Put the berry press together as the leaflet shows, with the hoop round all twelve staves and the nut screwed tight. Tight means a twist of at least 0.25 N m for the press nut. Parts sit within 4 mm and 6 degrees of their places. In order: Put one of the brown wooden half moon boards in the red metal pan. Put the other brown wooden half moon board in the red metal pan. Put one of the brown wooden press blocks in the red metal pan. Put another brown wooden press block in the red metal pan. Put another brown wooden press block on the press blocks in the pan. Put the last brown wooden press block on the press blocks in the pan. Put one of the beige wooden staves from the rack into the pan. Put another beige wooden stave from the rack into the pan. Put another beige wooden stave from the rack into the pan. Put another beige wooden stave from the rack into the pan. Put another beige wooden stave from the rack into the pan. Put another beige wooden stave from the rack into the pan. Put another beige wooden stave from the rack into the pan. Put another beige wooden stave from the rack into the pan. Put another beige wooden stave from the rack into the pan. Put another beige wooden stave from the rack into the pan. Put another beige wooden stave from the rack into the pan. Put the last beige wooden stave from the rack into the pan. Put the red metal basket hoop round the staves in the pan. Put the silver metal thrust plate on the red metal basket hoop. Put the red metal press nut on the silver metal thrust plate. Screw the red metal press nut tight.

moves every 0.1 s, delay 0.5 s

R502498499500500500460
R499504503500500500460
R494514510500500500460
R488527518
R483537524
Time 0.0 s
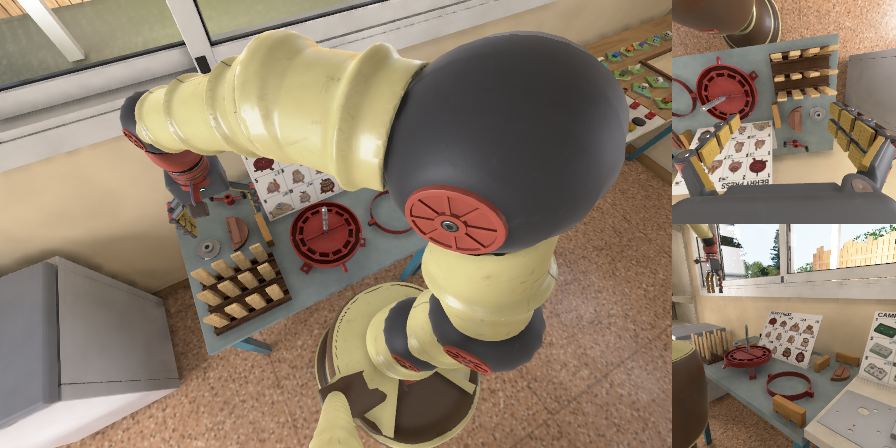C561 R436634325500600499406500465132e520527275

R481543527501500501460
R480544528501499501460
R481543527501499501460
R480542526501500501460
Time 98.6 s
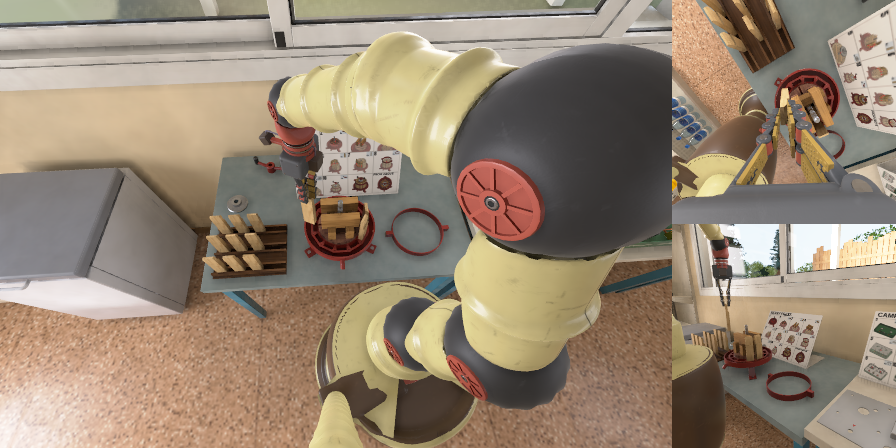C561 R483644355498600500546501589010e532528274

R550506529500517499500
R546518526501516499500
R539531521501514498500
R527543515501510498500
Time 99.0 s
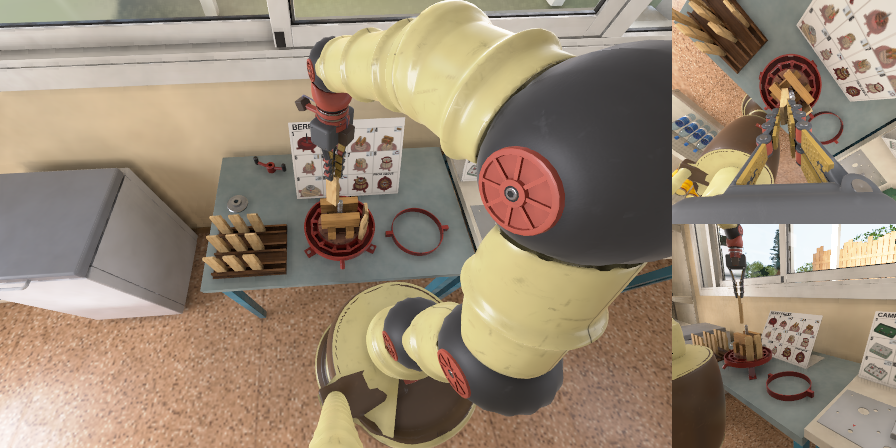C561 R502636367499600500566501575010e534527274

R516550510501506499500
R507552505
R502549500501502500500
R498542496
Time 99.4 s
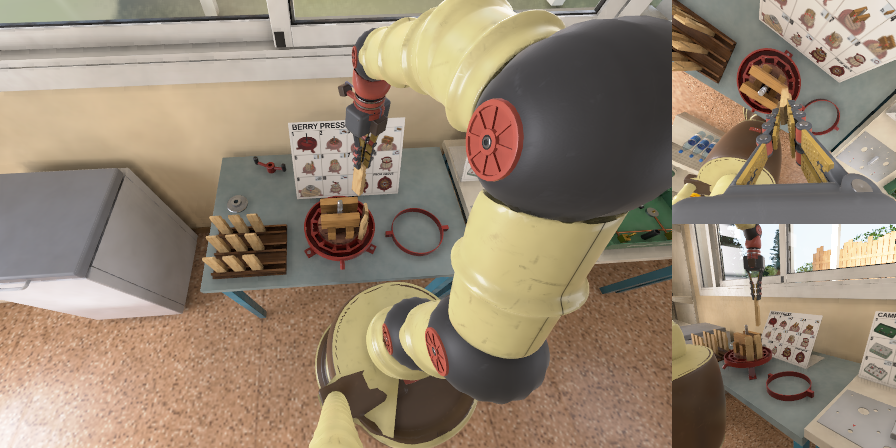C561 R520643377499600500581501558010e534529283

R494534493
R494524493
R495516495
R497508497500500500500
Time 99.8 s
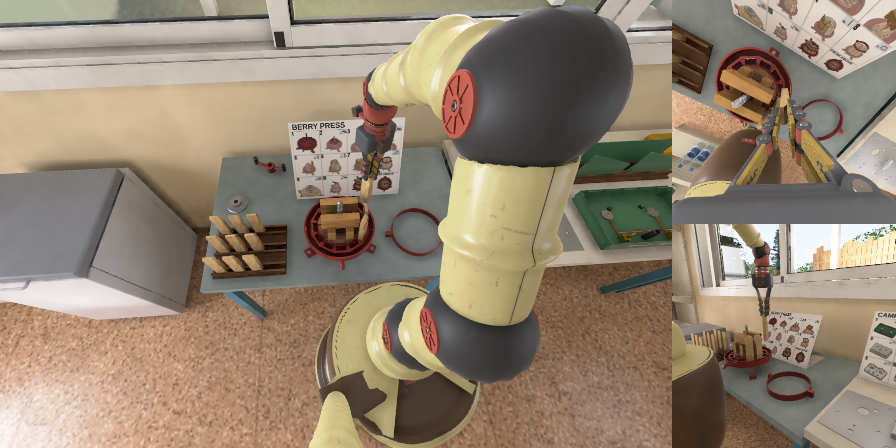C561 R524664380499600500584500554010e534533295

R499502498
hold
hold
R501499499
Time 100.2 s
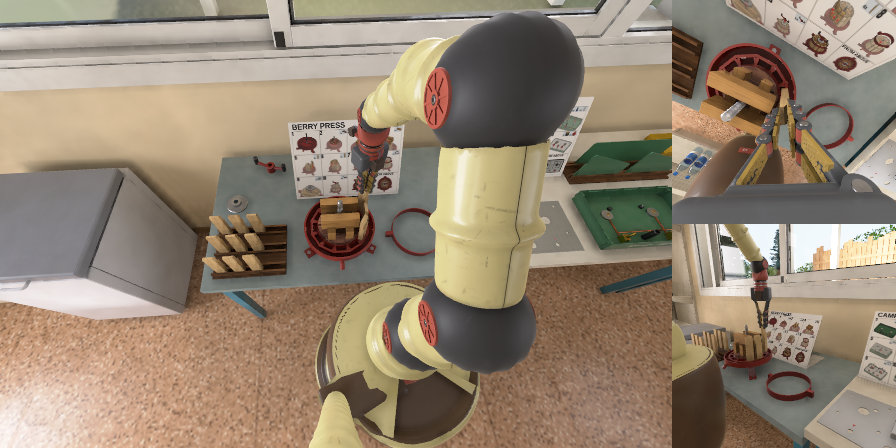C561 R522675378500600501585500553010e532536300

R500502498
R499504498
R499504498
R499504499
R500505499
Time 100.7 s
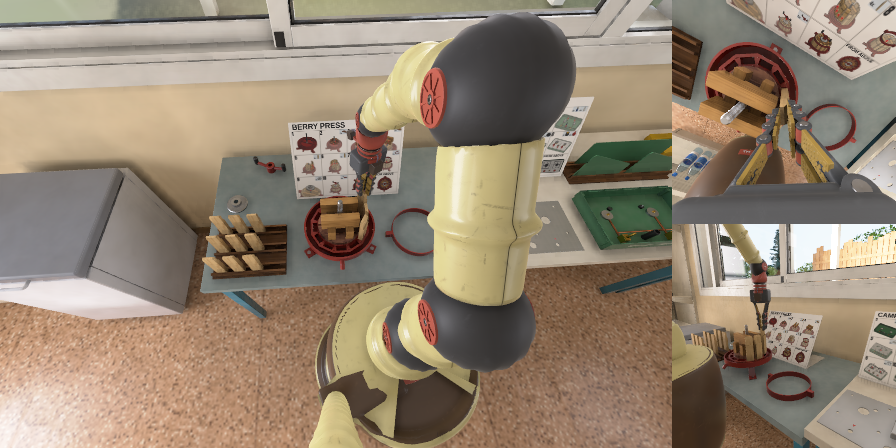C561 R521676378500600501585500553010e532536300

R500505499
R501505499
R500503499
hold
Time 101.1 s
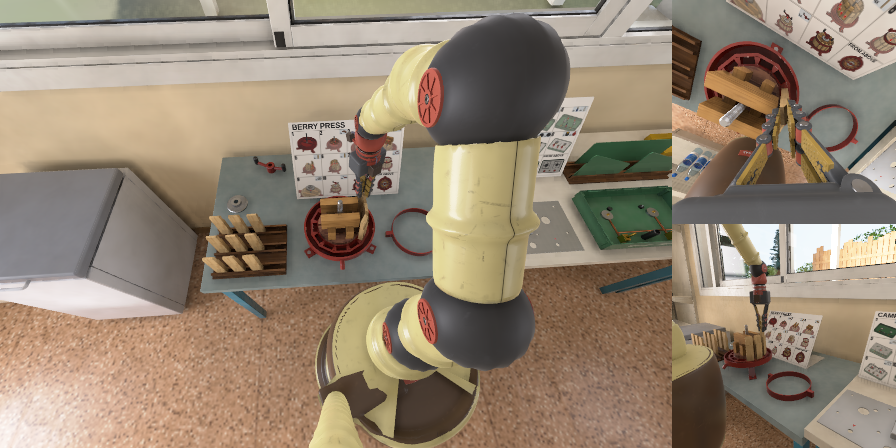C561 R521678377500600501585500553010e532537301

hold
R501498499500500500515
R501498499500500500509
hold
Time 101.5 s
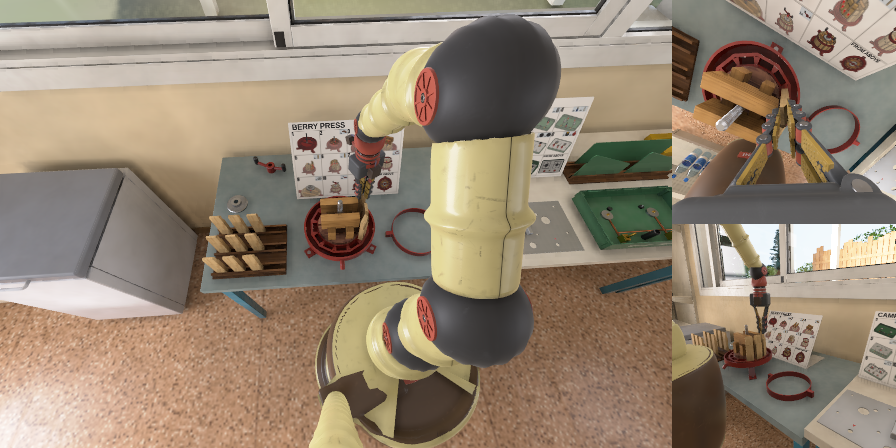C561 R521681377500600501585500553010e531538303

hold
hold
hold
hold
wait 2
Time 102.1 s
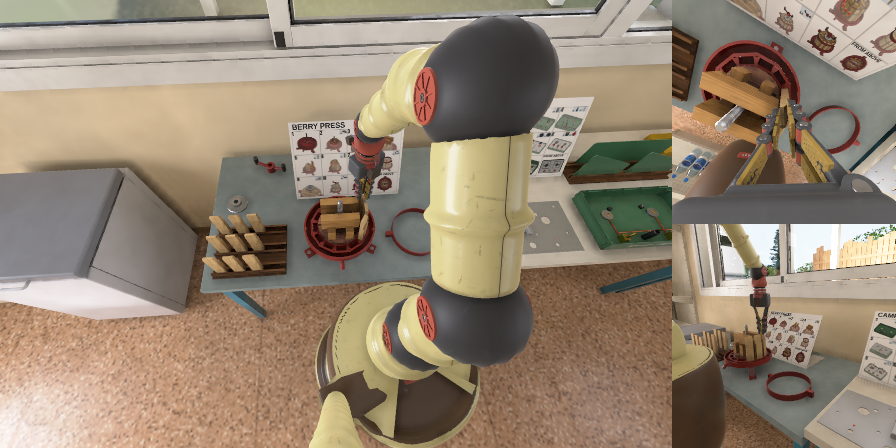C561 R521681377500600501585500553010e531538303

hold
hold
hold
hold
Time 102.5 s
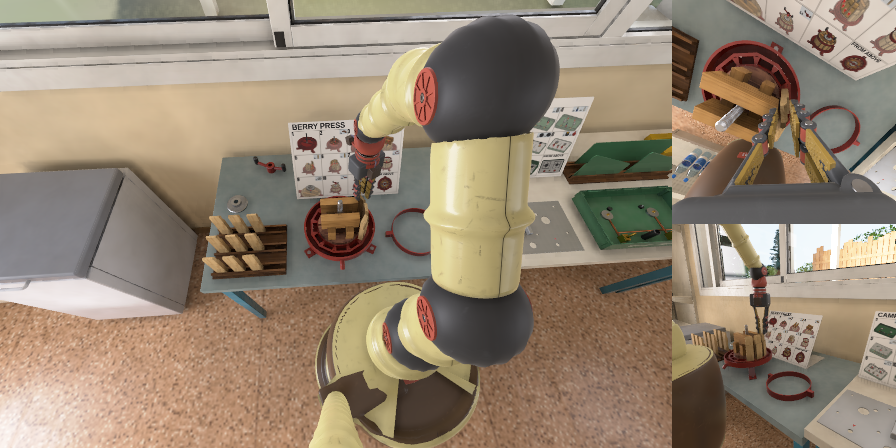C561 R521681377500600501585500553019e531538303

hold
R500486499
R499472499500500500513
R493459498500498500500
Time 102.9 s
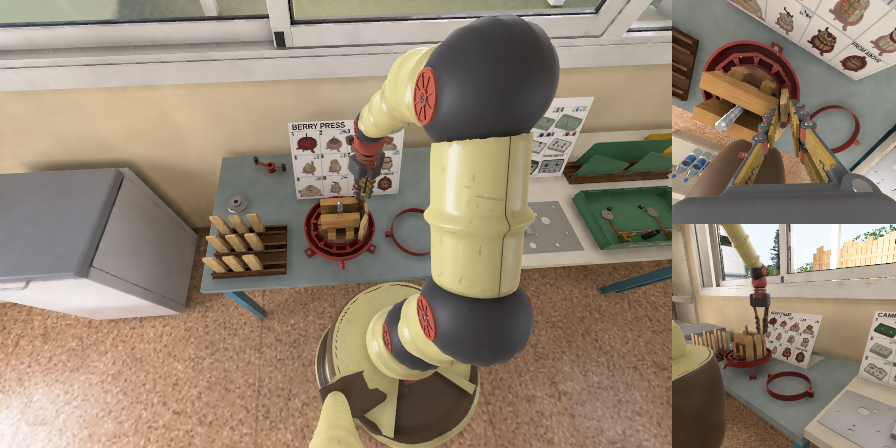C561 R521681377500600501585500553019e531538303

R483458496500494500500
R466473495500489500500
R452494494500484500500
R444510494499482500500
